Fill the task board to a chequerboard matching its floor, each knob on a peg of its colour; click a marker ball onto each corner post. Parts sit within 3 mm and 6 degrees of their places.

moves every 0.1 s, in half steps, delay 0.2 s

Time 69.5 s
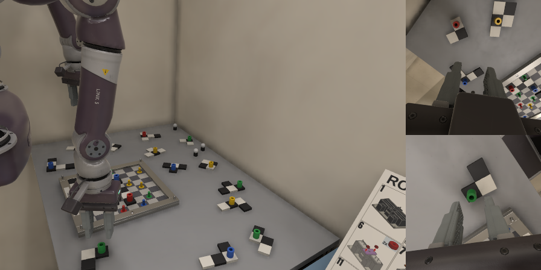C523 R452620379500600500400500494034e456494381 L393584506500600500593500464036e379465476

R501528497
R500522500
R498516501
R500512500
R500508500
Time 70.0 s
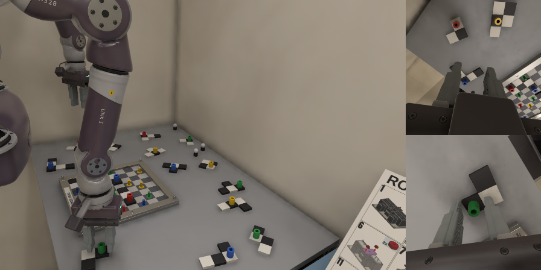C523 R452628379500600500400500493034e459501382 L393584506500600500593500464036e379465476

hold
hold
R499498498502500499466
hold
hold
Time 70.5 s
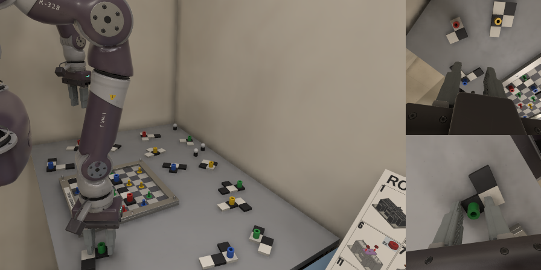C523 R452629379500600500400500493032e459503382 L393584506500600500593500464036e379465476

hold
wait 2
R499494498
R499486498
R498476497
R496466498500502500500
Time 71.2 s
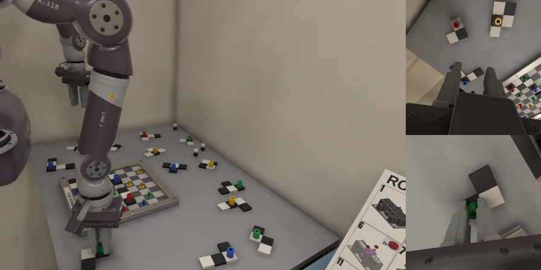C523 R452628379500600501400500493015e458501382 L393584506500600500593500464036e379465476

R499460506500510500500
R503458512498518501500
R507464517498524501500
R507472522500530500500
R507478522501534502500
